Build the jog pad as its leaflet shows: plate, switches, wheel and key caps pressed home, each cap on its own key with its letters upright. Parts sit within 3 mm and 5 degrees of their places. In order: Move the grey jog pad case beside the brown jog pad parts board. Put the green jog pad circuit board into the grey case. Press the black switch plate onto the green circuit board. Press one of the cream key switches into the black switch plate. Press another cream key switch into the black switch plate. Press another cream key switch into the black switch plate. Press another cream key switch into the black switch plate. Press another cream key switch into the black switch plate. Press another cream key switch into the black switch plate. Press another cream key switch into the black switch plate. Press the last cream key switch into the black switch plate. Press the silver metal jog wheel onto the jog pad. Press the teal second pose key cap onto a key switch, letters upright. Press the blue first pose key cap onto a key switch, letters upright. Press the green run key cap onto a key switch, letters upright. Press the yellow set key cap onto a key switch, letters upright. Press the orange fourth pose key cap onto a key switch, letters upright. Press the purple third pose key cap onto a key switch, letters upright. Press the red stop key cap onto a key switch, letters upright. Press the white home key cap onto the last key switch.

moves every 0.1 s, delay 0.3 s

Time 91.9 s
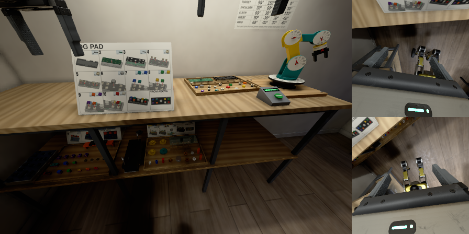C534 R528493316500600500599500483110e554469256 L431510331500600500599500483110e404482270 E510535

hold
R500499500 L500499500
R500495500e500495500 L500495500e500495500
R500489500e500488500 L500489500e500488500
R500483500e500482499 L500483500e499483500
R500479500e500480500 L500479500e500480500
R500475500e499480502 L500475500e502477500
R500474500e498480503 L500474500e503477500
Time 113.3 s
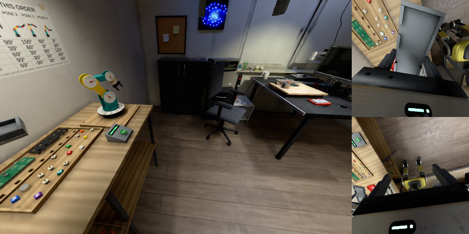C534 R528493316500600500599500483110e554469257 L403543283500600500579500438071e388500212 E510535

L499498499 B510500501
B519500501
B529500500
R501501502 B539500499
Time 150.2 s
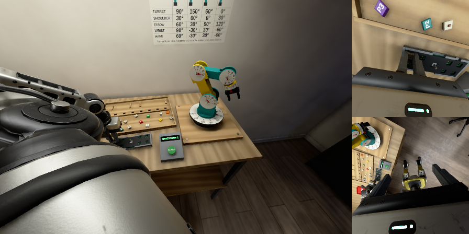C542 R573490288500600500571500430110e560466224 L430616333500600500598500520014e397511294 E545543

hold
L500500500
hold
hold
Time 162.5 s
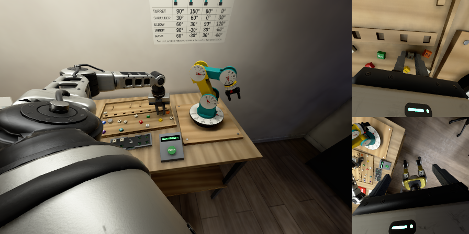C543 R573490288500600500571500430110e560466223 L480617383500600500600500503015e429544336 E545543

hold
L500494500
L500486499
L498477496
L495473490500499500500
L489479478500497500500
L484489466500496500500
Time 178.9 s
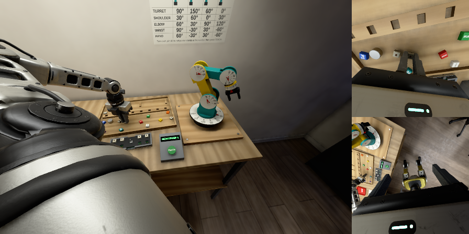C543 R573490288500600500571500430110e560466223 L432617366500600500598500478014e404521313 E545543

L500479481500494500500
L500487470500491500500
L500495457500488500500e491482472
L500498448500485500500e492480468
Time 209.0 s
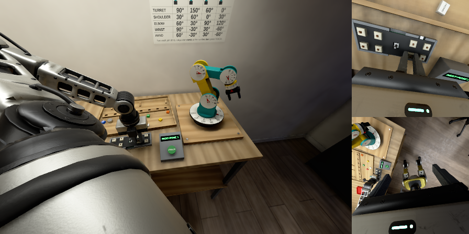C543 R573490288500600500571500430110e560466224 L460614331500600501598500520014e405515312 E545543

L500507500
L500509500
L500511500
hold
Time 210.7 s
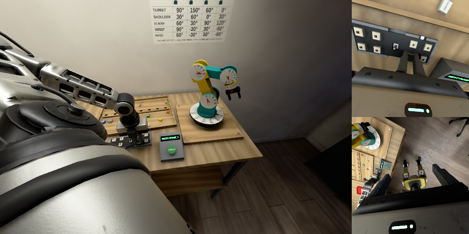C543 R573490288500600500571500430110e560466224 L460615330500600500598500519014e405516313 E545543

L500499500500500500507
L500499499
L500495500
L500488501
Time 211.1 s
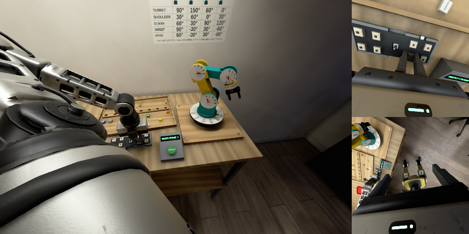C543 R573490288500600500571500430110e560466224 L460615331500600501598500519023e405516313 E545543

L498481502500501500500
L494477504500503500515
L486482511500508500500
L476491518500513500500
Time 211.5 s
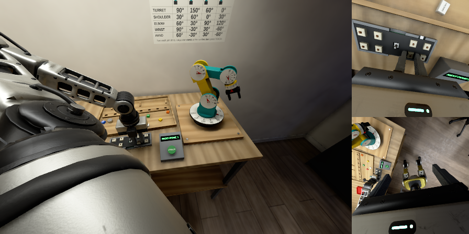C543 R573490288500600500571500430110e560466224 L459612331500600500598500519021e404513311 E545543

L465498527500518500500
L456500533499522500500e496495488
L452500536499525500500
L451500537500526500500
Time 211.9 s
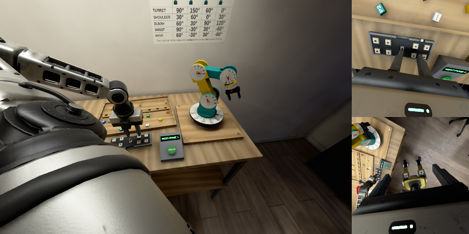C543 R573490288500600500571500430110e560466224 L454605335500600501600500508036e403508306 E545543

L451500537501526501500
L451500537501526501500
L456503533500524500500
L462506528500521500500
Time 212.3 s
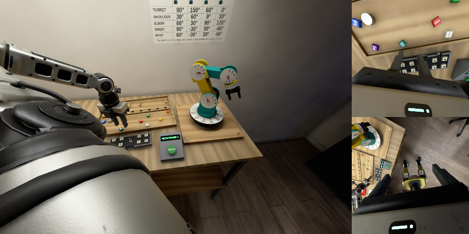C543 R573489288500600500571500430110e560466224 L434605350501600500597499474036e402507302 E545543

L473508520500515501500
L483508513500509501500
L492506506500505501500
hold
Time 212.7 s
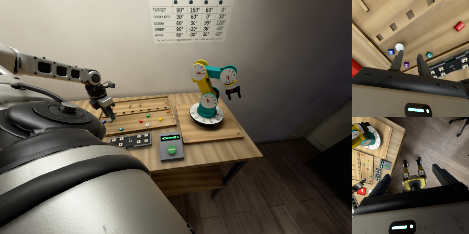C543 R573489288500600500571500430110e560466224 L415606364501600500582499443036e401512305 E545543

hold
L500500500
hold
L499504501
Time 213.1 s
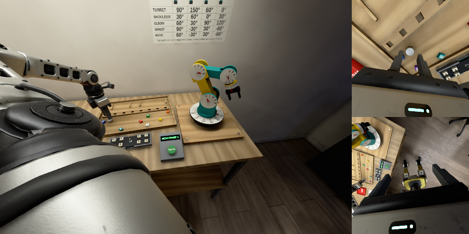C543 R573489288500600500571500430110e560466224 L411609367500600499577500436036e402515307 E545543

L499508500501500500500
L500513500
L500515500
L500513501
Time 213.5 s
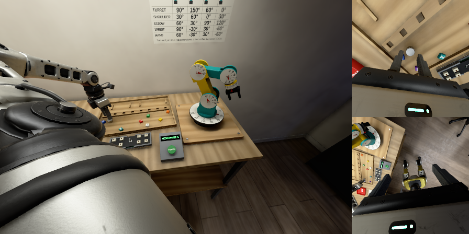C543 R573489288500600500571500430110e560466224 L410610368500600500577500436036e402515308 E545543

L500511500
L500507500
L500504499
L500502500
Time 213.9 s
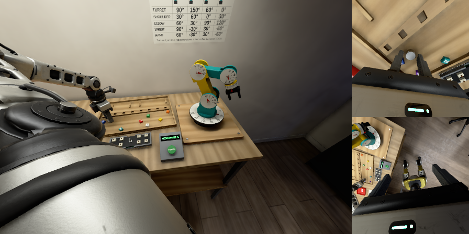C543 R573489288500600500571500430110e560466224 L411616368500600500577500436036e403518310 E545543

L500501500
hold
L500500500500500499481
hold
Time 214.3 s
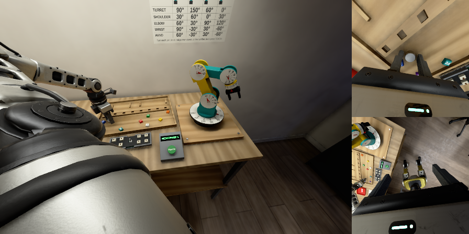C543 R573489288500600500571500430110e560466224 L411617367500600500577501436036e403518311 E545543

hold
hold
hold
L500500500500500500490
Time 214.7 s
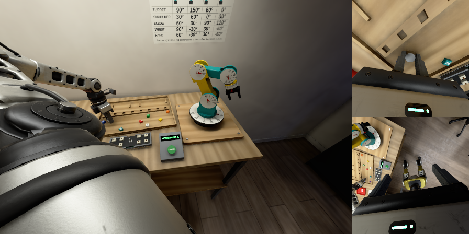C543 R573489288500600500571500430110e560466224 L411617367501600500577500436025e403518310 E545543

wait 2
L500493500
L501485499500499500500
L504476496500497501500
L510472491500494500500
L521478481500486500500
L531488471500479500500e497484485
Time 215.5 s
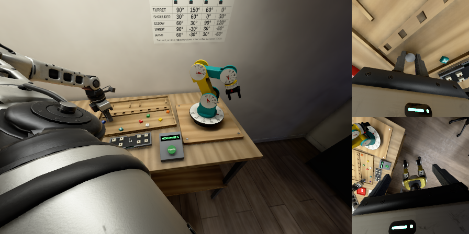C543 R573489288500600500571500430110e560466224 L411613367500600501578500437025e402517309 E545543

L541496463499473500500
L548499458499469499500
L550501455499467499500
L548500456500468499500
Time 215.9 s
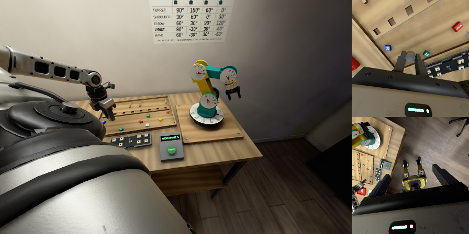C543 R573490288500600500571500430110e560466224 L424605356499600501592501462025e401508302 E545543

L541500463500473499500e502497501
L532500471500478500500
L520503482499486500500
L510506491499493499500
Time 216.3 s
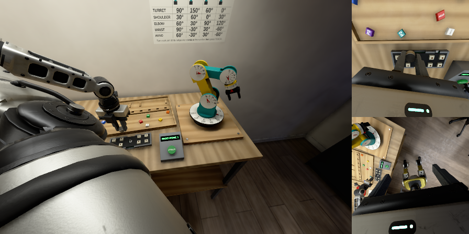C543 R573490288500600500571500430110e560466224 L441605340500600501600500501025e402504301 E545543

L504509497500497499500
L501510499
L500507499
hold
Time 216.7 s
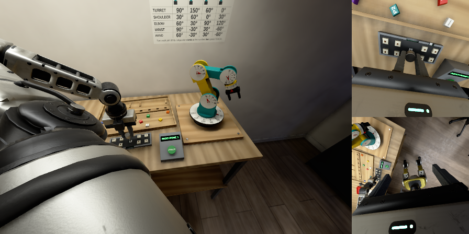C543 R573490288500600500571500430110e560466224 L449607333500600500598500518025e403505303 E545543

hold
hold
L500501501
L500503501
L500504500
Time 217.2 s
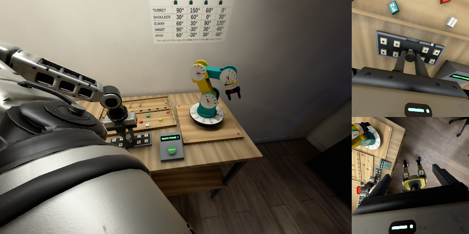C543 R573490288500600500571500430110e560466224 L449609333500600500598500519025e403506304 E545543

L500504500
L500505500
L500506500
L500506500
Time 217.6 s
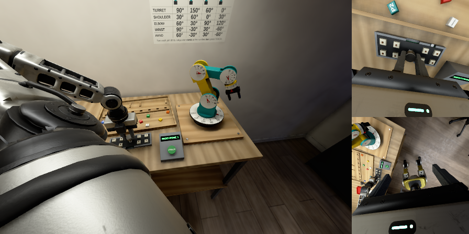C543 R573490288500600500571500430110e560466224 L449611333500600500598500519025e403507305 E545543

L499506500
L500506500
L500507500
L500509500
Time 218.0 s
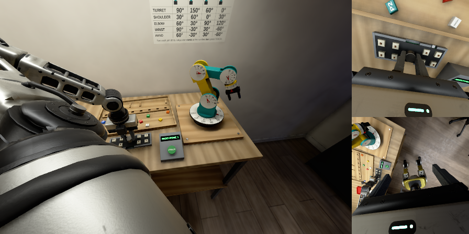C543 R573490288500600500571500430110e560466224 L449613333500600500598500519025e404508307 E545543

L500511500
hold
hold
L499501500
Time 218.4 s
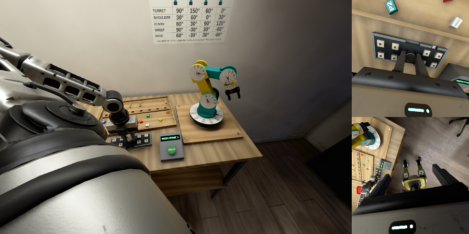C543 R573490288500600500571500430110e560466224 L449614333500600501598500519025e404509308 E545543

L499496500
L500495500
hold
L501496499
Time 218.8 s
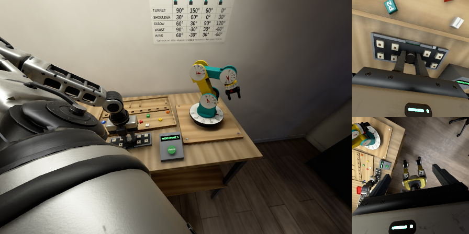C543 R573490287500600500571500430110e560466224 L449614333500600500598500519025e404509308 E545543

hold
hold
L500500500
hold
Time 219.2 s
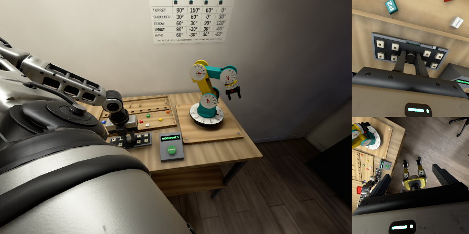C543 R573490288500600500571500430110e560466224 L449614333500600500598500519025e404508307 E545543

hold
hold
L500498499500500500510
L500498499500500500509
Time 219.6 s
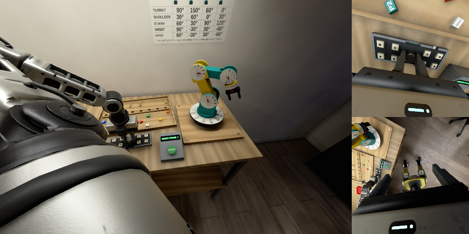C543 R573490288500600500571500430110e560466224 L449614333500600500598500519025e404508307 E545543

L500498499
L500493500
L500486501
L497481504500498500500
L493481508500494500489
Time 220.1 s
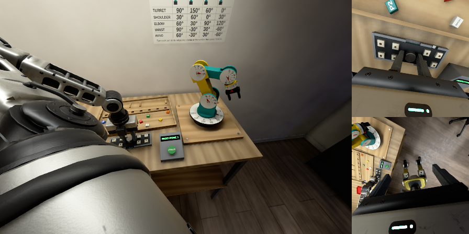C543 R573490288500600500571500430110e560466224 L449613333500600500598500519034e404507307 E545543

L483488518499487500500
L474496528500480500500
L468502534500475500500
L467505535500474500500
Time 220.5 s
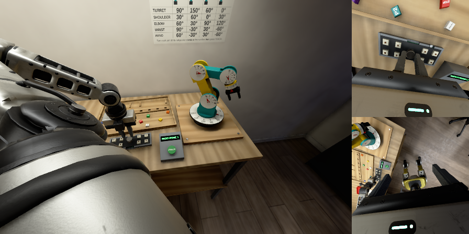C543 R573490288500600500571500430110e560466224 L447607334500600501597500522023e403504303 E545543

L473508528500479500500
L482510518500487500500
L491508509500494501500
L497503503500498501500
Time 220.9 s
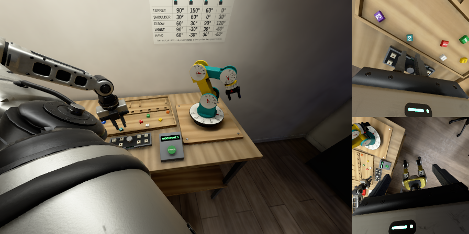C543 R573490288500600500571500430110e560466224 L434607349500600500582500557023e403506304 E545543

hold
L500500500
hold
L500504500
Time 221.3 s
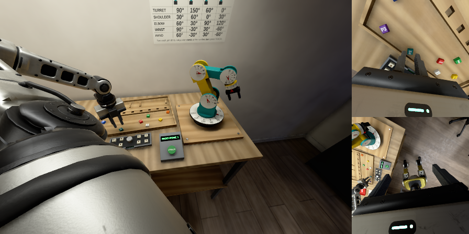C543 R573490288500600500571500430110e560466224 L430609352500600500577500563023e403507305 E545543

L501508500
L500513500
L500515500
L500513500
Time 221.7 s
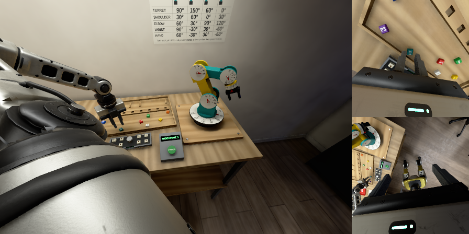C543 R573490288500600500571500430110e560466224 L430611353500600500577500563023e403508306 E545543

L500510500
L500507500
L500505500
hold
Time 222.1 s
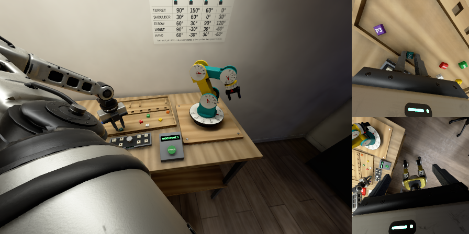C543 R573490288500600500571500430110e560466224 L430616352500600500577500563023e404510308 E545543

hold
L500500500501500500487
hold
hold
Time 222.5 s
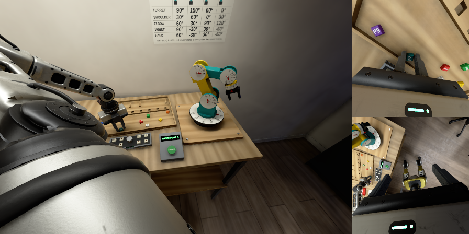C543 R573490288500600500571500430110e560466224 L430618353500600500577500563023e404511310 E545543

hold
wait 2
L500493500
L500485500e496496491
L501476499500504500500
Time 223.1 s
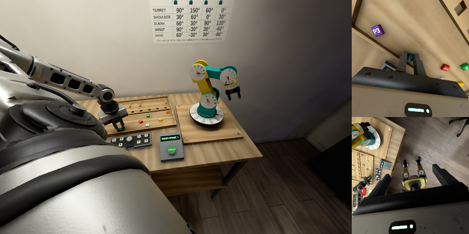C543 R573490288500600500571500430110e560466224 L430618353500600501577500563018e404511309 E545543

L502472497499510500500
L503477494499521500500
L505487490500531499500
L506495488500539500500
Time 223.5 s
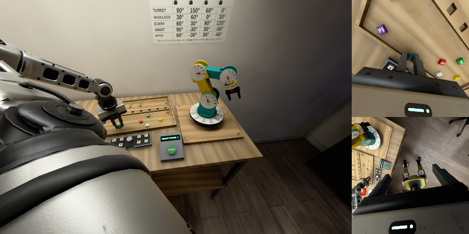C543 R573490288500600500571500430110e560466224 L431610352500600501580500560018e403509306 E545543

L507499487500544500500
L508500486500547500500
L507500486500547500500
L507500486499547500500e498500495
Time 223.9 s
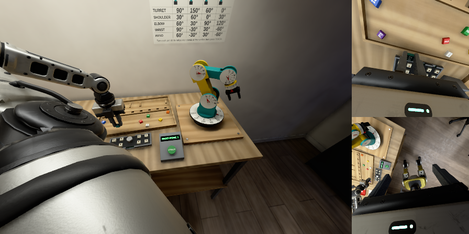C543 R573490288500600500571500430110e560466224 L433605347500600501600500508018e402505301 E545543

L507500486499547500500e497501494
L507500486500547500500
L507500486500546500500
L506500487500541500500
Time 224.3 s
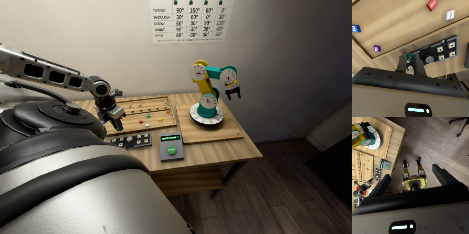C543 R573490287500600500571500430110e560466224 L436605342500600500586500449018e401504299 E545543

L505501489500535500500
L504506493500524500500
L503511496500513500500
L501513498500505500500
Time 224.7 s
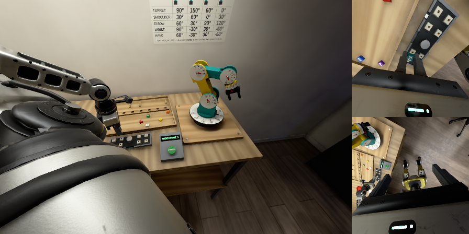C543 R573490288500600500571500430110e560466224 L438605336500600500540500408018e401503297 E545543

L500512500
L500507501500500500500
hold
hold
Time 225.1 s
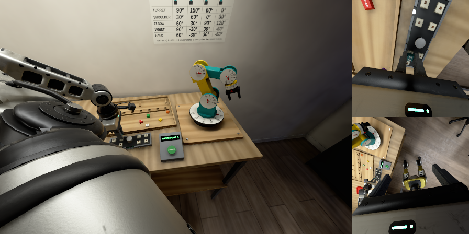C543 R573490288500600500571500430110e560466224 L439610335500600500522500403018e401504299 E545543

hold
L500502499500501500500
L500503499500502500500
L500504499500502500500
L500504500
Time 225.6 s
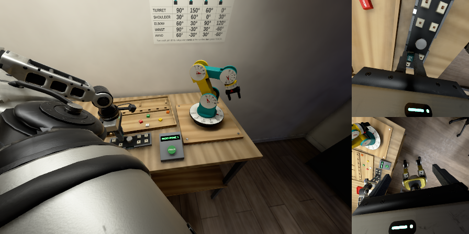C543 R573490288500600500571500430110e560466224 L439611335500600500522500403018e401505300 E545543

L500504500
L500505500
L500506500
L500508500
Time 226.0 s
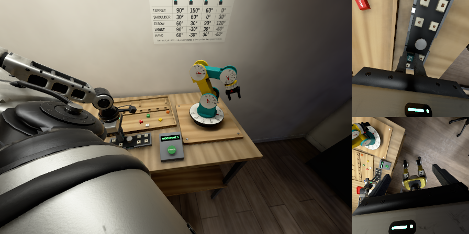C543 R573490288500600500571500430110e560466224 L439613335500600500520500402018e402506301 E545543

L500510500
L500511500
L500511500
hold
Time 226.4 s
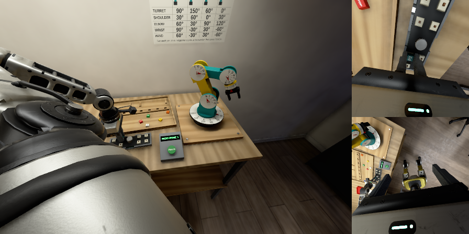C543 R573490288500600500571500430110e560466224 L439613335500600500520500402018e402506302 E545543

L500503500
L500498500
L500496500e498500495
hold
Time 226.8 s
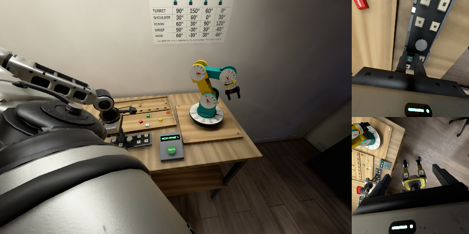C543 R573490288500600500571500430110e560466224 L439613335500600500520500402018e402506302 E545543

hold
hold
hold
L500500500
